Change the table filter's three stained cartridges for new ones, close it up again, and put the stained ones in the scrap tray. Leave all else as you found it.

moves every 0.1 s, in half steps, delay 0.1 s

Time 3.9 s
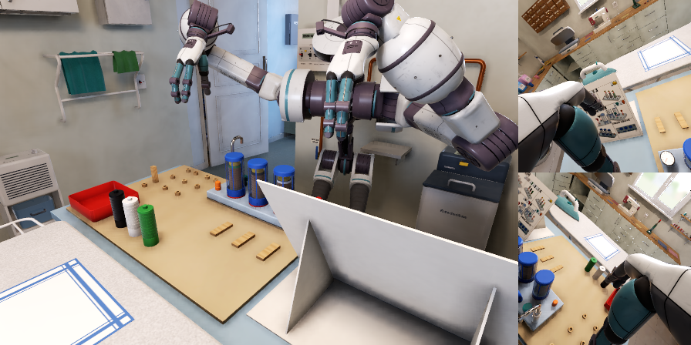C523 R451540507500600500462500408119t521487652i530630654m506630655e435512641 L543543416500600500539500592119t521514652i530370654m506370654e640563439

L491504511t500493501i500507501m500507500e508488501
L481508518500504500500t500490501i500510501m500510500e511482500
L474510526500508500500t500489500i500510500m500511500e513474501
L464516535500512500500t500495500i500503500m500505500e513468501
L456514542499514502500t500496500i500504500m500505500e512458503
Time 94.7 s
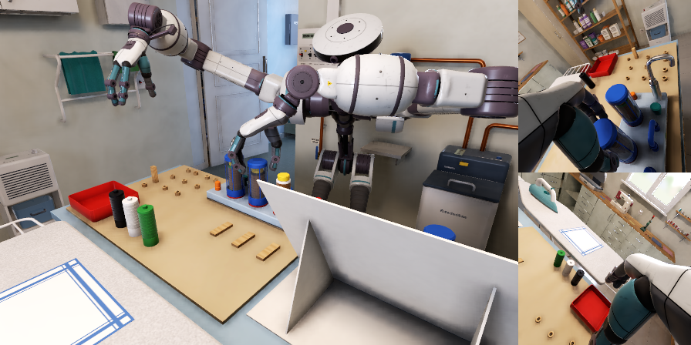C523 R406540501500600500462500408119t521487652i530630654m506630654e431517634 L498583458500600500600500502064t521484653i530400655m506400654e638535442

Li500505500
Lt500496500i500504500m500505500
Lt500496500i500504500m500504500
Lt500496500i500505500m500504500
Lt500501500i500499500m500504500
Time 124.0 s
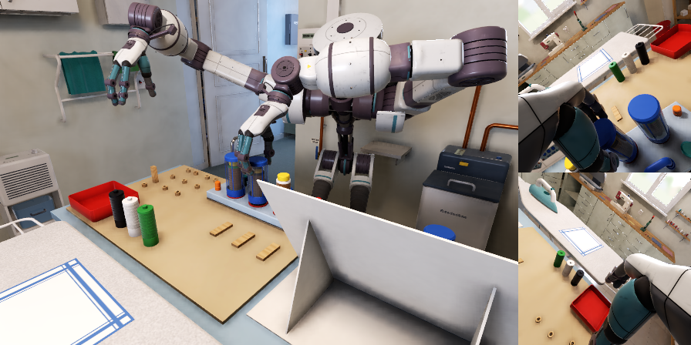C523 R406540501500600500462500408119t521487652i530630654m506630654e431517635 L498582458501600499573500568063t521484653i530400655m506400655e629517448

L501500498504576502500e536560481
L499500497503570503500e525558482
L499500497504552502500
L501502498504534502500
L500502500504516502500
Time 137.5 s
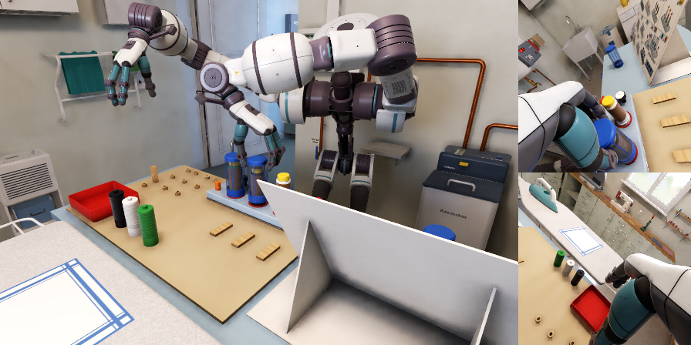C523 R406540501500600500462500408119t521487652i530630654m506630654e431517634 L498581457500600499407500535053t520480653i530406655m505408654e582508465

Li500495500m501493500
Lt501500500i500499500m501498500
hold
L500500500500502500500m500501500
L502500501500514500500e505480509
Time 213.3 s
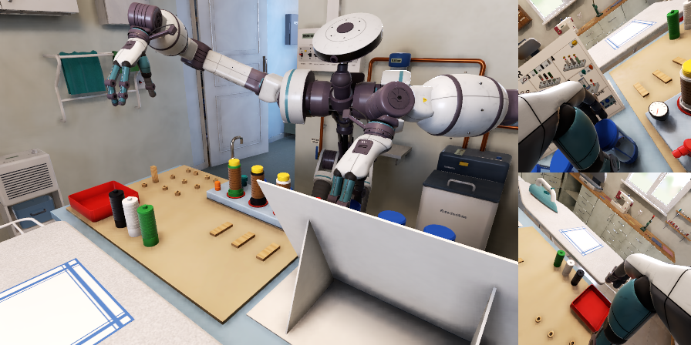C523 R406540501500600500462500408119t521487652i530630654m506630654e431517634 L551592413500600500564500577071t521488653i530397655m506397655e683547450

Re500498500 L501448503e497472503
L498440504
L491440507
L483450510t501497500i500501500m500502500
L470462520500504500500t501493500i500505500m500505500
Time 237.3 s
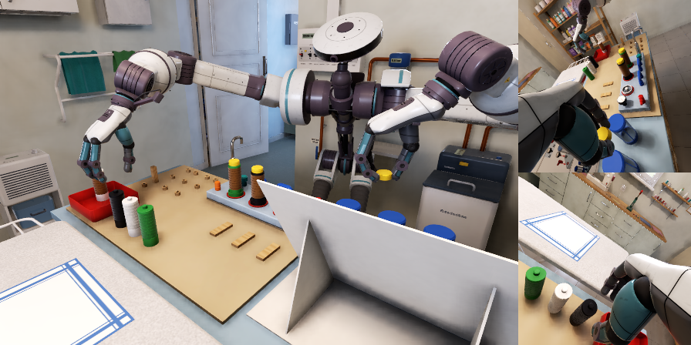C523 R405581447500600500438500422054t521520653i530595655m505595654e423526585 L567569408500600500598500481022t521462653i529421654m506420654e684550450

R551500441e515490443
R544502451498498499500
R534510465
R523518477
R514524487
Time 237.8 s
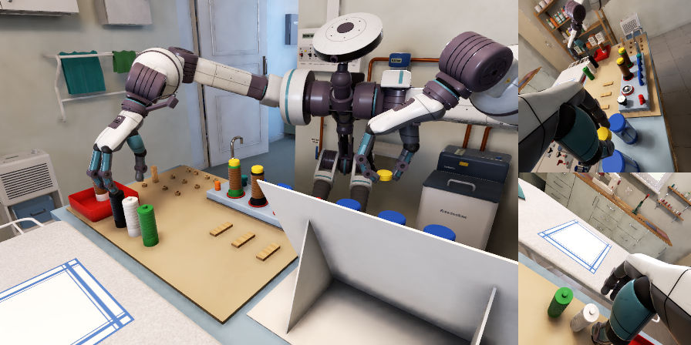C523 R416582433500600500439500421054t521520653i530595655m505595654e427523571 L567569408500600500598500481022t521462653i529421654m506420654e684550450

R506528496
R503534499
R498538499
R496540498
R498540499
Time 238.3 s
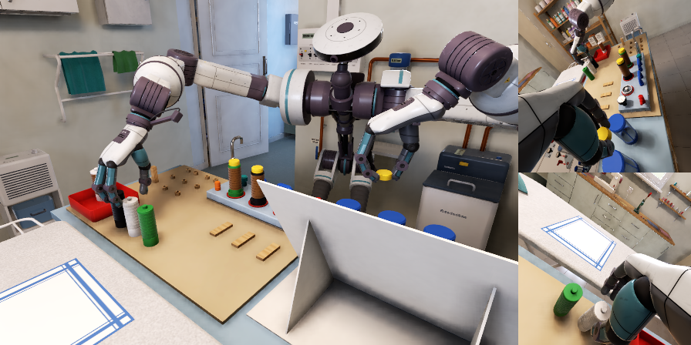C523 R418591432500600500439500421054t521520653i530595655m505595654e427525568 L567569408500600500598500481022t521462653i529421654m506420654e684550450

R498538499
R498528499
R501516498
R501506498
hold
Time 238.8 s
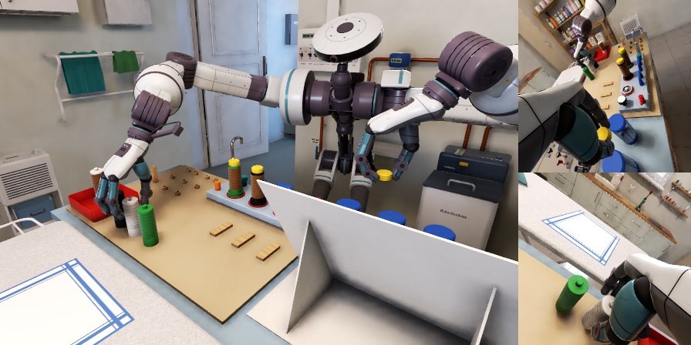C523 R417599432500600500439500421054t521520653i530595655m505595654e426528567 L567569408500600500598500481022t521462653i529421654m506420654e684550450

R500500500
hold
Rt500503500i500498500m501498500
R501500503i500499500m501500500
R504500506t500508500i500496500m500498500
R502500505t500501500i500498500
Rt500503500i500495500m500495500
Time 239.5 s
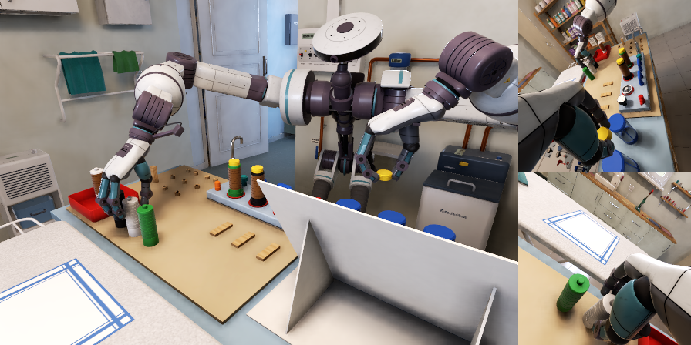C523 R418599432500600500439500421047t521526653i530593655m506594654e426528568 L567569408500600500598500481022t521462653i529421654m506420654e684550450

Rt500503500i500494500m500495500
Rm500495500
Rt500503500i500494500m500495500
Rt500503500i500494500m500495500
Rt500503500i500494500m500495500
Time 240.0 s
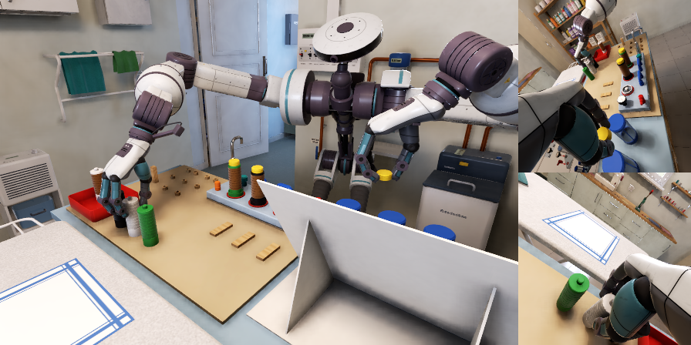C523 R418599432500600500439500421036t522529653i530585655m506586654e426528568 L567569408500600500598500481022t521462653i529421654m506420654e684550450

Rt500503500i500494500m500495500
Rt500499500i500500499m500495500
Rt500504500i500496499m500499500
Rt501515497i499490497m500498498
Rt501520495i499487497m500496498
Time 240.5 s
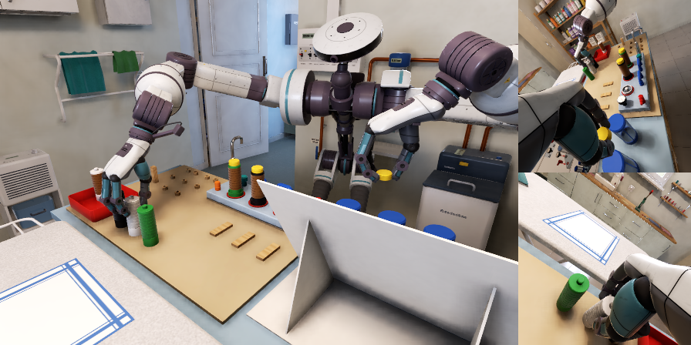C523 R418599432500600500439500421032t522529653i530581655m506582655e426528568 L567569408500600500598500481022t521462653i529421654m506420654e684550450

hold
Rt502519495i500486496m500494498
Rm501493498
R499494502i500485496
R499486502t502519496
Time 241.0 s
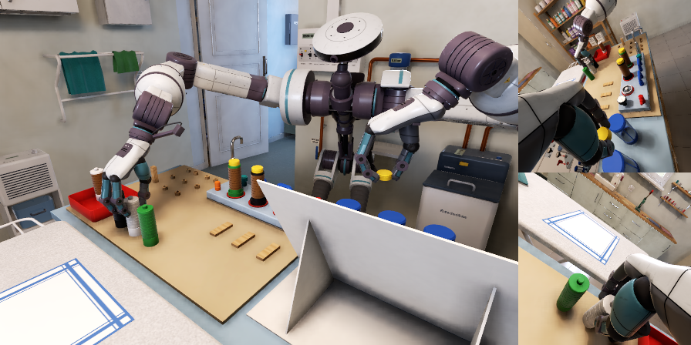C523 R418599432500600500439500421029t521532653i530580655m506582654e426528568 L567569408500600500598500481022t521462653i529421654m506420654e684550450

R500474500t502520495e501496503
R501466503i499485495m500493497e501494503
R504466506t503523494i499484495m500492497e500492506
R510468508t503525493i499483494
R517470516
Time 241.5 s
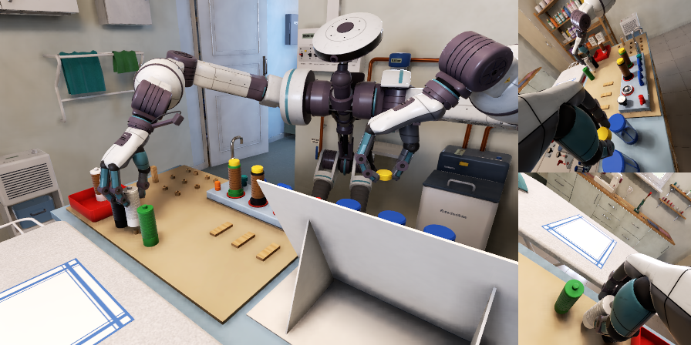C523 R418591433500600500439500421028t521531653i531579655m506581654e426526570 L567569408500600500598500481022t521462653i529421654m506420654e684550450

R527472524
R541470532
R550472541
R554472542
R556474537
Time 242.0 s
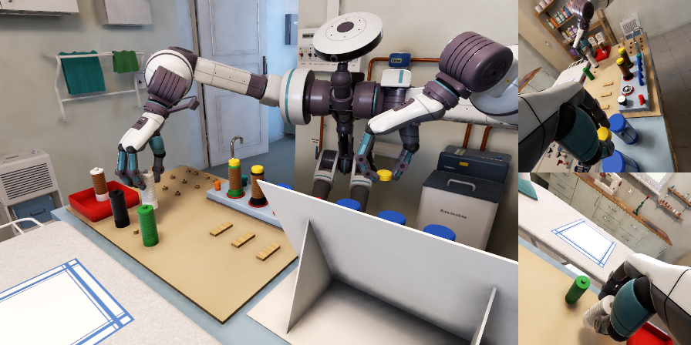C523 R428584442500600499439499421028t521531653i531579655m506581654e425523577 L567569408500600500598500481022t521462653i529421654m506420654e684550450

R556480526
R561486515503498499500t504526493e504492500
R571490502503494499500e508490486
R580488490503492499500e511482474
R584490481500492500500e516476463
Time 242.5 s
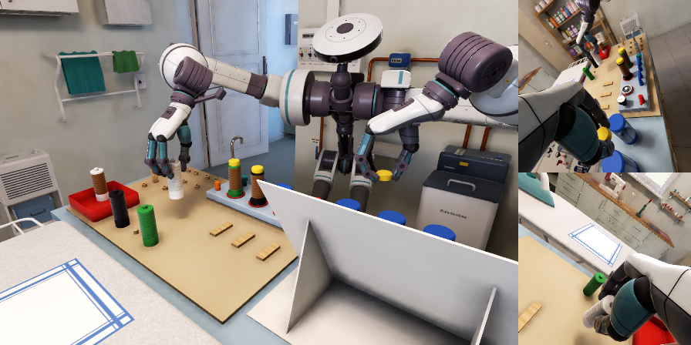C523 R446579446500600500441500419028t521532653i531579655m506581654e426520579 L567569408500600500598500481022t521462653i529421654m506420654e684551450

R583496472500492500500e519478454
R585500469500492500500e523480447
R585498464501492498500e526478444
R586498467501492498500e528480444
R587500469500492500500e529482447
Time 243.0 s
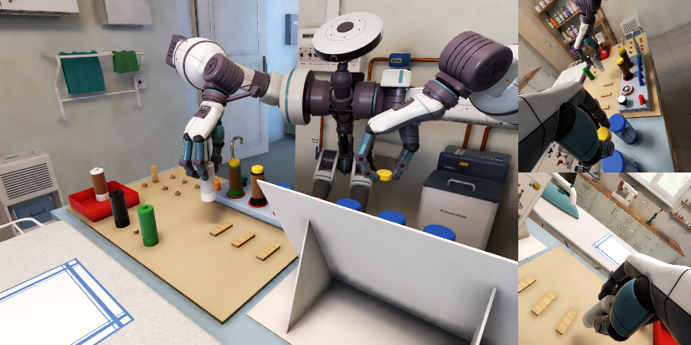C523 R469578438500600500447500415028t521532653i531579655m506581654e432513567 L567569408500600500598500481022t521462653i529421654m506420654e684550450

R585498469500492500500e531482446
R585496469500492500500e531482446
R584498470498492499500
R580500475498492499500
R569500490501492498500
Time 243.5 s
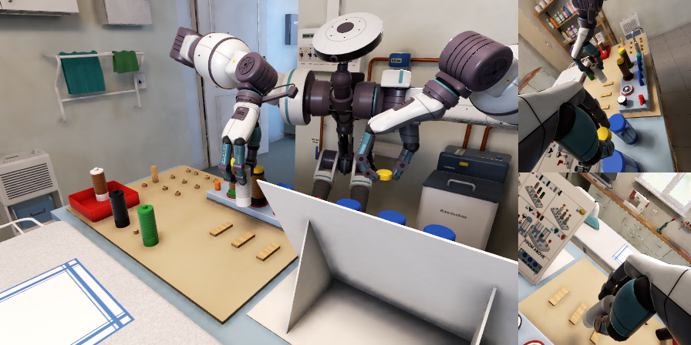C523 R493578430500600500454500411028t521532653i531579655m506581654e441508551 L567569408500600500598500481022t521462653i529421654m506420654e684550450

R559498505501494498500
R550498521498494499500
R544498534e501494503
R541498541500496500500e499496508
R539498540501496498500
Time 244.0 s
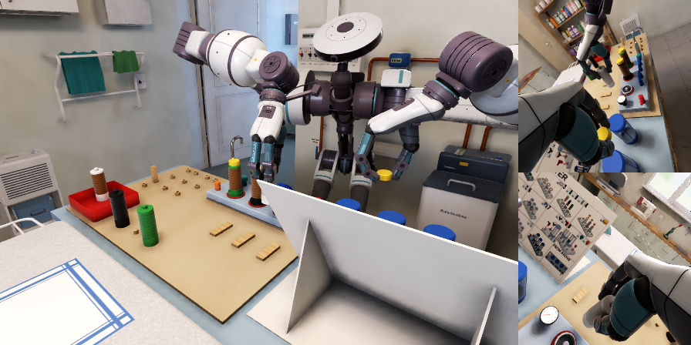C523 R507578434500600499458499409028t521532653i531579655m506581654e445505547 L567569408500600500598500481022t521462653i529421654m506420654e684550450

R536502537501496498500
R531504530502496501500
R521510522
R512514512
R506520507501498498500
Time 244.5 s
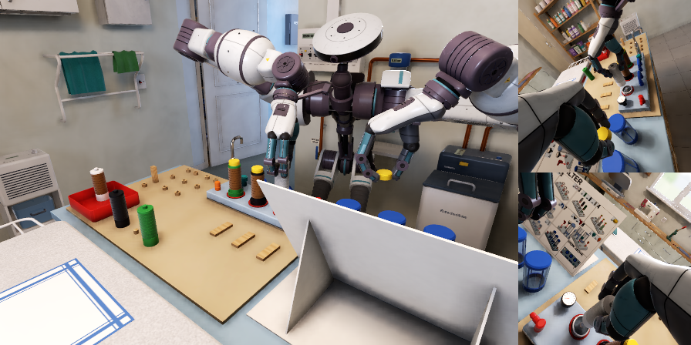C523 R516579442500600500461500408028t521532653i531579655m506581654e446503548 L567569408500600500598500481022t521462653i529421654m506420654e684550450

R501522503
R500518500
R501514498t505526492
Lt503478493m500505498
R500502500
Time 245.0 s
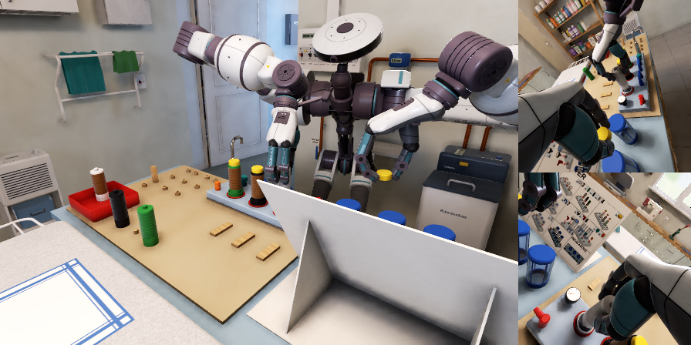C523 R516584443500600500462500408028t522532653i531579655m506581654e445504547 L567569408500600500598500481022t521462653i529421654m506420654e684550450

hold
hold
R500502500
R500504500
R500506500503500499500e498508495
R500508500e496510494
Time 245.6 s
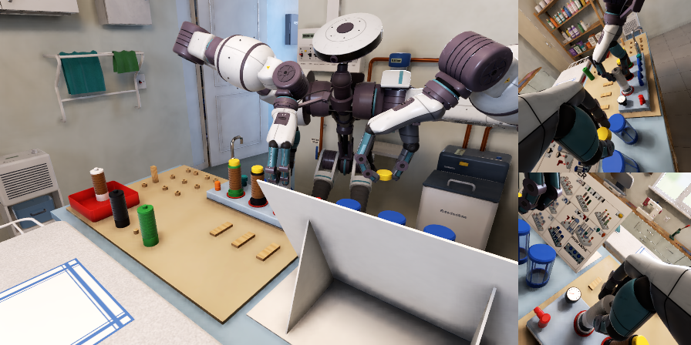C523 R516584443500600500462500408028t523532653i531580655m506581654e445505547 L567569408500600500598500481022t521462653i529421654m505420654e684550450

R500510500503500499500
R500512500
R500512500 L500500500
R500512500t502525493i498482494m501492497
R500512500
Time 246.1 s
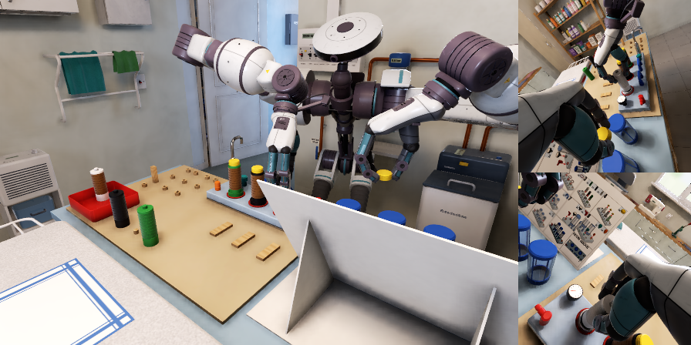C523 R516587443501600502462502408028t523532653i531580655m506581654e444507546 L567569408500600500598500481022t521462653i529421654m505420654e684550450

R499510502
R499508502
hold
R500502500
hold
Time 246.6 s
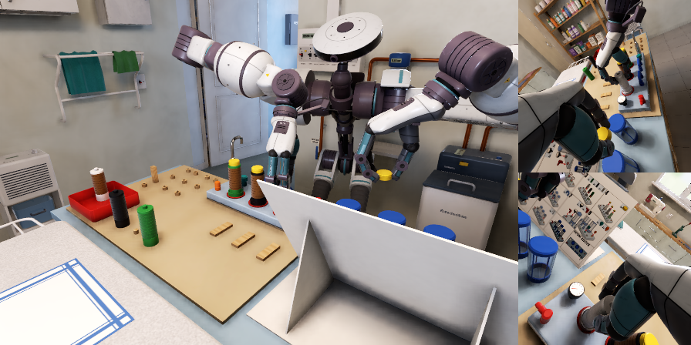C523 R516590443501600502462502408028t522532653i530580655m506581654e444507545 L567569408500600500598500481022t521462653i529421654m505420654e684550450

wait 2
R500500500
R500502500
R500506500
R500508500
R501510498
R501510498
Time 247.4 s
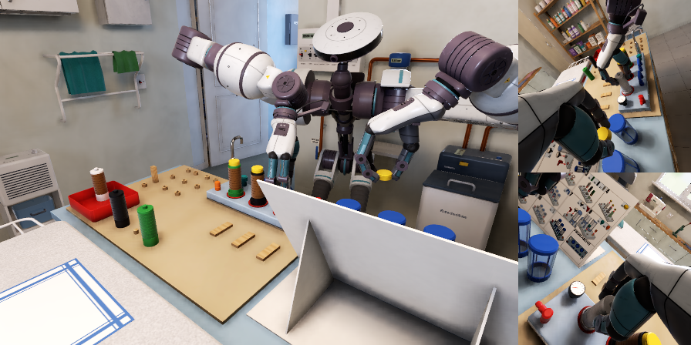C523 R516591443501600502462502408028t522532653i530580655m506581654e444508545 L567569408500600500598500481022t521462653i529421654m505420654e684550450

R500510500
R499510502
R497512501
hold
R499514502
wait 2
R498512499 Lt502478494i500516495m501505499
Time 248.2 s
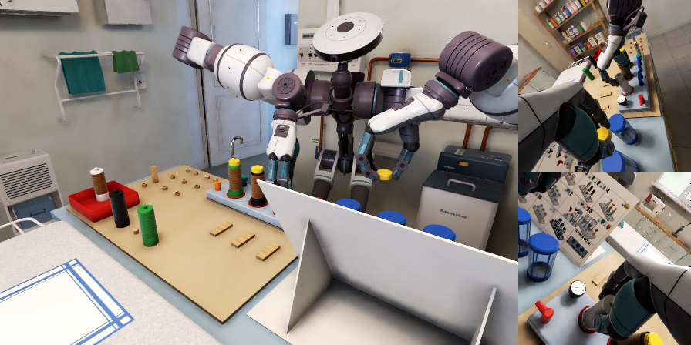C523 R516592443501600502462502408028t522532653i530580655m506581654e444508545 L567569408500600500598500481022t521462653i529421654m505420654e684550450

hold
R499508502
R499504502
R498502499
R498498499
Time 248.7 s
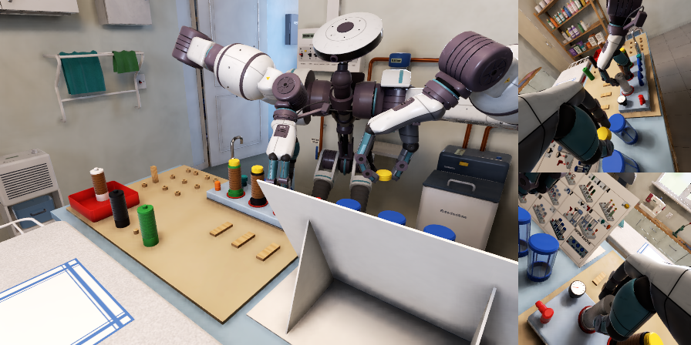C523 R516592443501600502462502408028t522532653i530580655m506581654e444508545 L567569408500600500598500481022t520462653i530421654m506419655e684550450

R499496502
Rt501525493
hold
R500498500
hold
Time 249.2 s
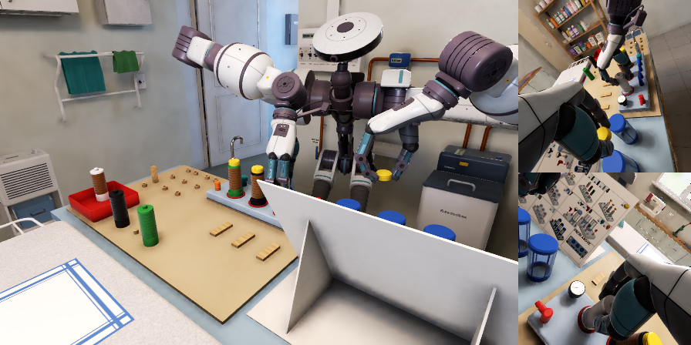C523 R516591443501600502462502408028t521532653i530580655m506581654e444508545 L567569408500600500598500481022t520462653i530421654m506419655e684550450

hold
R500496500
R500492500 Lt504479493
R502488501
R502482501
R500480500e500498504
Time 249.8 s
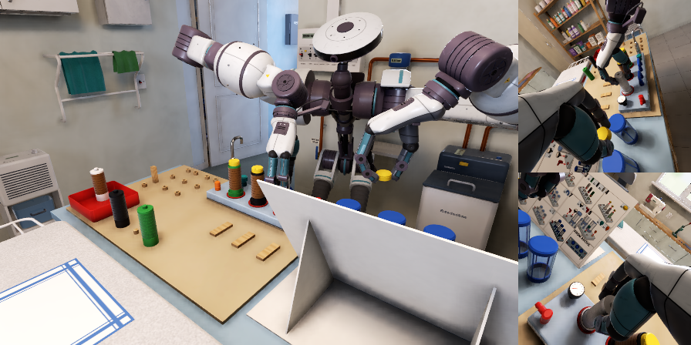C523 R516590443501600502462502408028t521532653i530580655m506581654e445507545 L567569408500600500598500481021t521462653i530421655m506419655e684550450

R499482502
R497488501
R498490499
hold
hold
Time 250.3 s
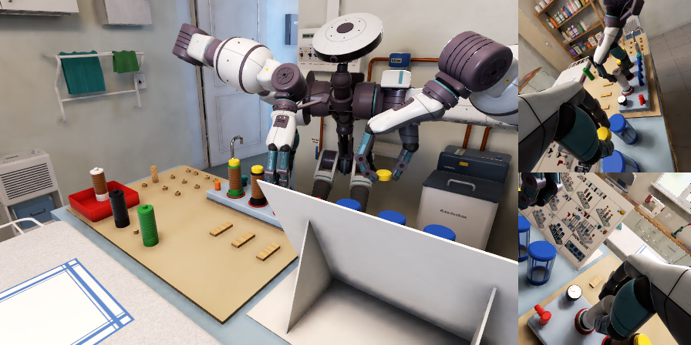C523 R516586443501600502462502408028t521532653i530580655m506581654e445506547 L567569408500600500598500481021t521462653i530421655m506419655e684550450

hold
R503502499
R503502497
R503506497
R502508501
R501510503
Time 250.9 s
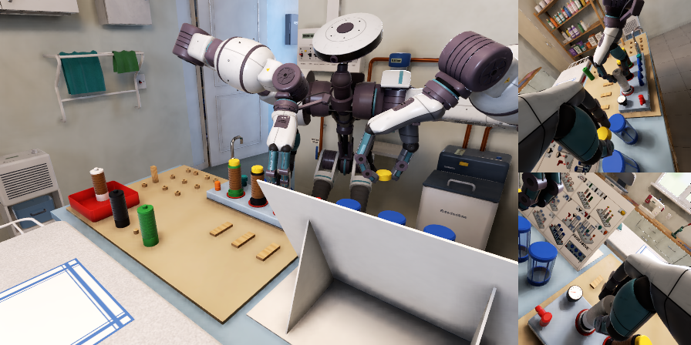C523 R516586442501600502462502408028t521532653i530580655m506581654e445506546 L567569408500600500598500481021t521462653i530421655m506419655e684550450

R499512502 Lt505479493m500507497
R500514500
R500512500
R500512500
R500512500
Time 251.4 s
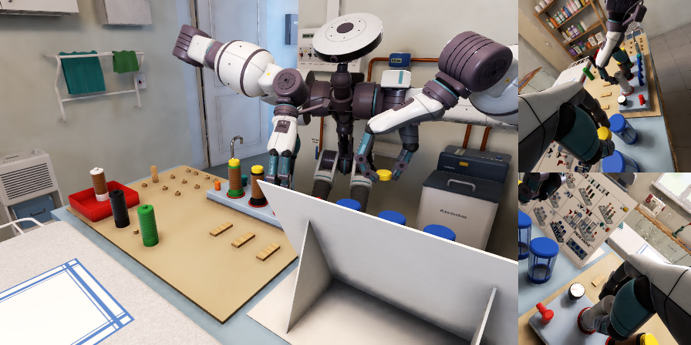C523 R517589443501600502462502408028t521532653i530580655m506581654e445507545 L567569408500600500598500481021t522462653i530421655m505420654e684550450

R500508500
R500504500
R500502500
hold
hold
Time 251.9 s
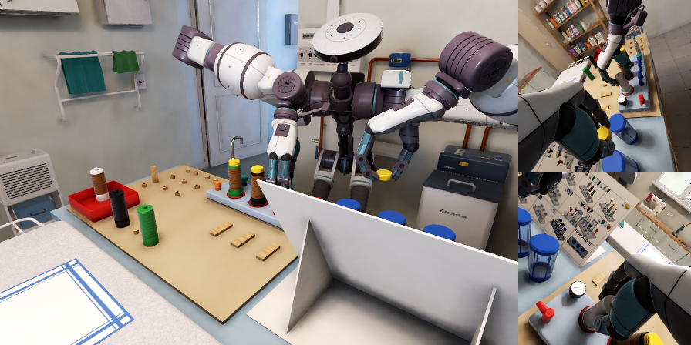C523 R516591443501600502462502408028t521532653i530580655m506581654e445508545 L567569408500600500598500481021t522462653i530421655m505420654e684550450

R500500500
R500502500
R501504498t503525492i499483495e493516495 Lt502479493m501505498
R501506498e490526493
R498508499e490526493
R498510499e490524493
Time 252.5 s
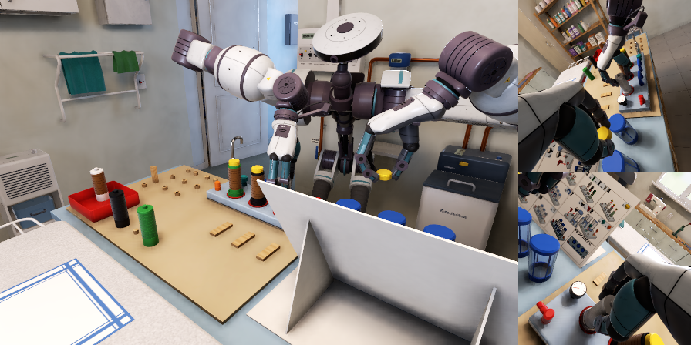C523 R517592442501600502462502408028t521532653i530580655m506581654e444510544 L567569408500600500598500481021t522462653i530421655m505420654e684550450

R500514500e494518493
R500516500
R500518500
R500520500
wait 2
R498518499
hold
R500514500
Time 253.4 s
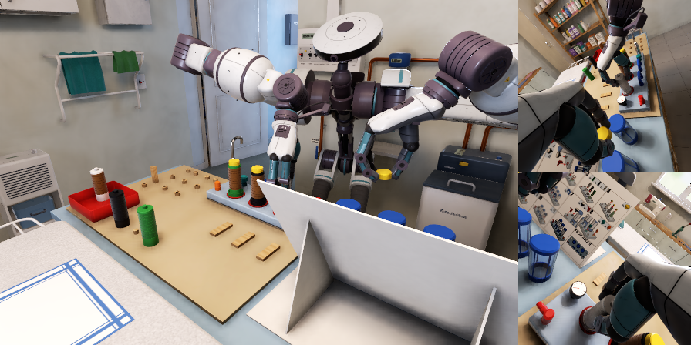C523 R517592442501600501462502408028t521532652i530579655m506581654e442513543 L567568408500600500598500481021t522462653i530421655m506420654e684550450

R500510500
R500508500
R500506500
R500502500
R500500500
R500498500
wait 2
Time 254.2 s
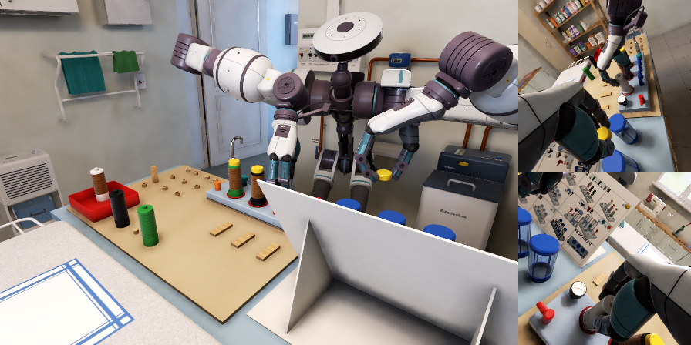C523 R517592442501600502462502408028t521532652i530579655m506581654e442513543 L567569408500600500598500481021t522462653i530421655m506420654e684550450

hold
R500498500
R500496500
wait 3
R498498499
R498494499
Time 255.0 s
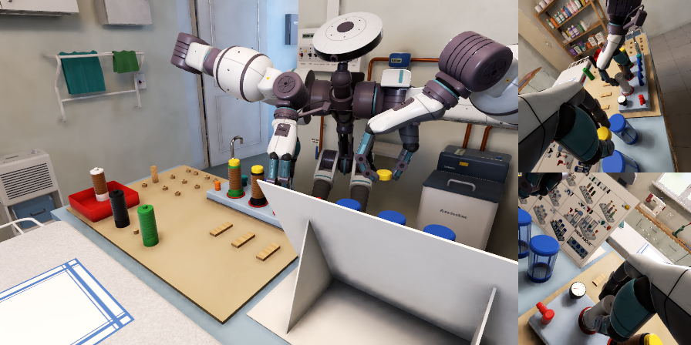C523 R517591442501600502462502408028t521532652i530579655m506581654e443513544 L567569408500600500598500481021t522462653i530421655m506420654e684550450

R500486500
R501480498
R500480500
R499482502
R499486502
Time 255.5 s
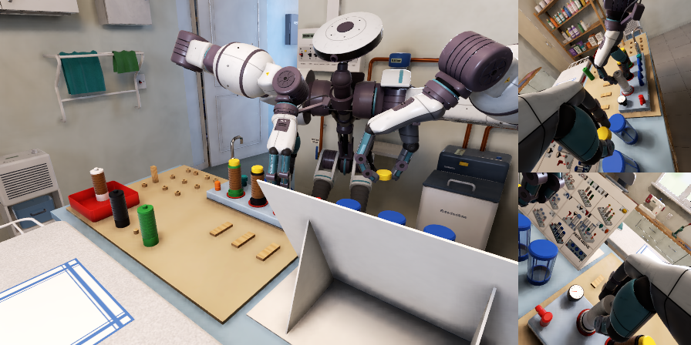C523 R516587442501600502462502408028t521532652i530579655m506581654e443511545 L567569408500600500598500481021t522462653i530421655m506420654e684550450

R500490500
hold
hold
R502500501
hold
hold
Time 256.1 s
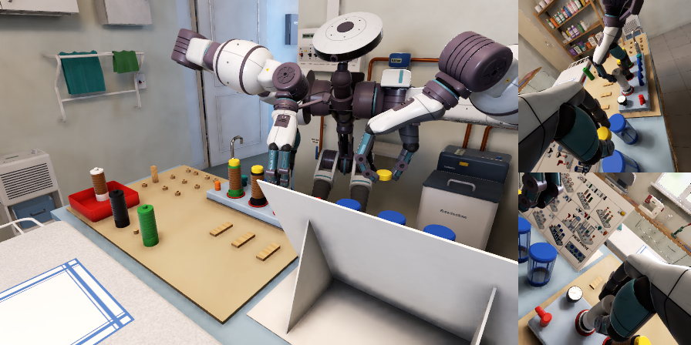C523 R517585442501600502462502408028t521532652i530579655m506581654e443510545 L567569408500600500598500481021t522462653i530421655m506420654e684550450

R499502502
R501504503498500499500
R501510503
R500514500e497512497
R498516499e498514495
R500516500
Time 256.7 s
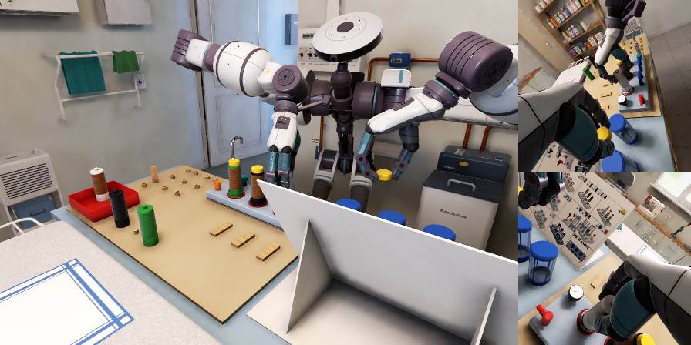C523 R517587443501600501462502408028t521532652i530579655m506581654e443511545 L567569408500600500598500481021t522462653i530421655m506420654e684550450

R502516501
R502516501
R499516502
R499516502
R500516500
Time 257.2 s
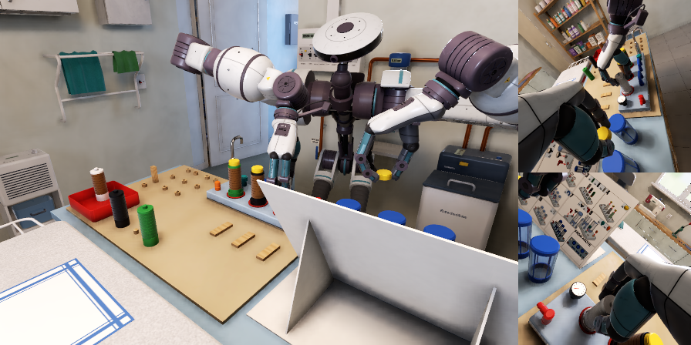C523 R517592443501600501462501408028t521532652i530579655m506581654e442513544 L567569408500600500598500481021t522462653i530421655m506420654e684550450

R502518501
R502522501
R500524500
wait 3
R500520500
R500518500
R500512500
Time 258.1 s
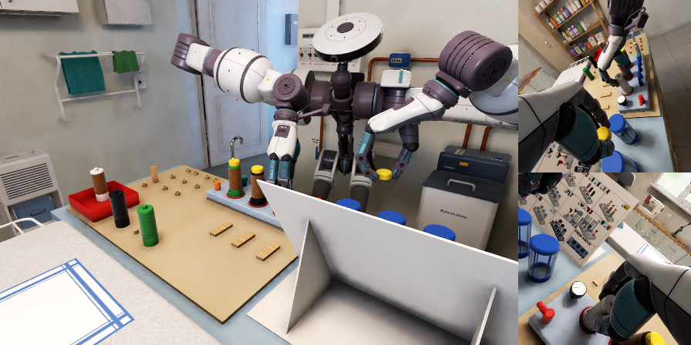C523 R517592443501600500461501408028t521532652i530579655m506581654e442513544 L567569408500600500598500481021t522462653i530421655m506420654e684550450

R500508500
R500504500
Rt502519496i500487496m500494498
R500504500t501506499i500495499m500498500
Rt500499500i500501500m500501500
hold
Ri499501500m500501500
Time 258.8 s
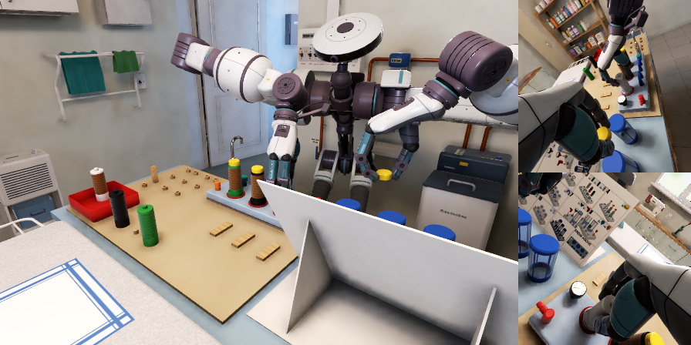C523 R517592443501600501462501408030t521530653i530580655m506582654e442513544 L567569408500600500598500481021t522462653i530421655m506420654e684550450

Rt500500499m500501500
Rt500498500i500503500m500503500
R500500500t500493500i500509499m500507500
Rt500489501i500515499m500511500
Rt500492501i500511500
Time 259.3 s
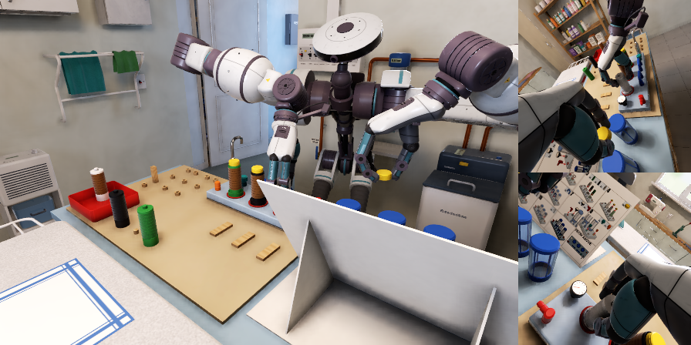C523 R517592443501600501462502408038t521527652i530585655m506586654e442513544 L567569408500600500598500481021t522462653i530421655m506420654e684550450

Rt500497500
hold
Rt501501500
Ri500499500
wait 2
R500494500
R501486498
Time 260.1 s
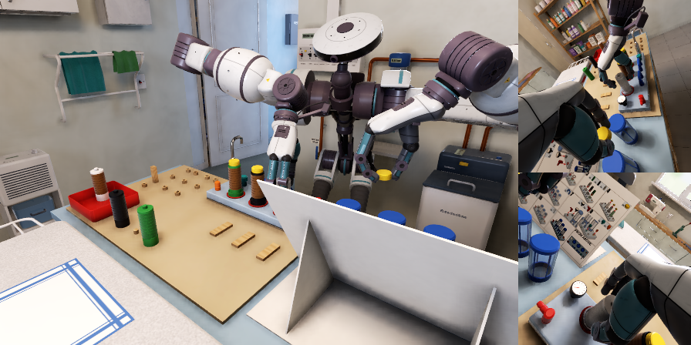C523 R517592443501600501462502408054t522521653i530595655m505595654e442513544 L567569408500600500598500481021t522462653i530421655m506420654e684550450

R501472498e501494503
R500460500499500502500e501488507
R500454500e504482510
R500450500e505480513
R497448501e503478514 Lt502479494i500517494m501505499
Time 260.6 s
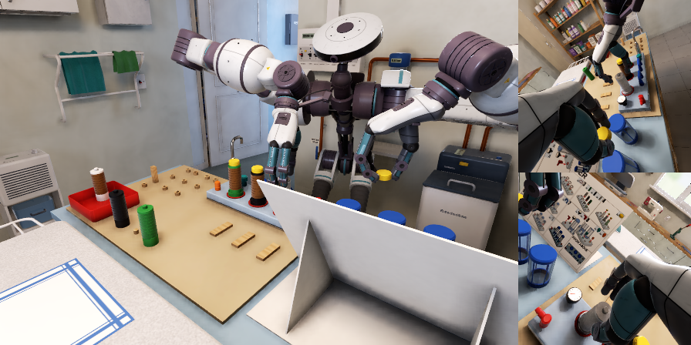C523 R517583442501600501462501408054t522521653i530595655m505595654e443510546 L567569408500600500598500481021t522462653i530421655m506420654e684550450

R493448501499500502500e502480516
R486454503499498502500
R476464501500494500500
R457472499498488499500
R438484504500482500500
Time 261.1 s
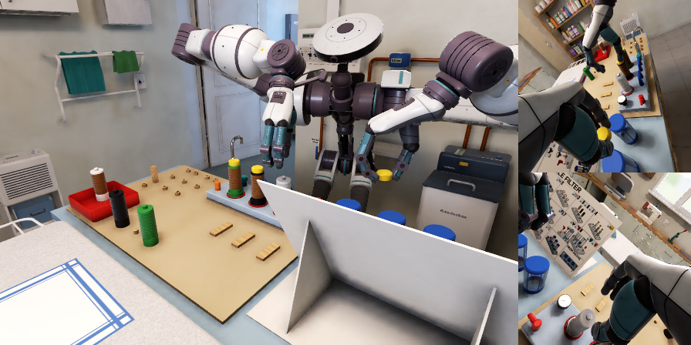C523 R513570443500600500465500406054t522521653i530595655m505595654e442506551 L567569408500600500598500481021t520462653i531422654m506419655e684550450

R425488508500480500500e458534554 L494502504500498500500
R423490507500480500500e458538554 L488502508500496500500t505479493
R423492507500480500500e462538554 L481502514500490500500
R423494509500478500500 L474502521500486500500
R423492513500478500500 L460502529500480500500
